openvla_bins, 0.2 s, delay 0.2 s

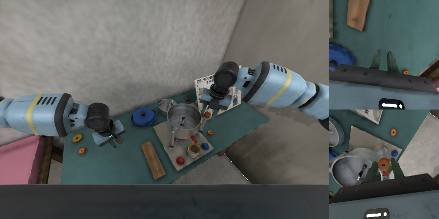R 210 21 529, 0 67 74, 90 32 -29, 38. L -229 163 529, 0 68 74, -78 46 -43, 18. Base. Camera 634, 0 -67 -74

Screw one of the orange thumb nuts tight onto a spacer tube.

128 128 128 128 72 65 88 128 128 128 128 128 128 42 128 128 128
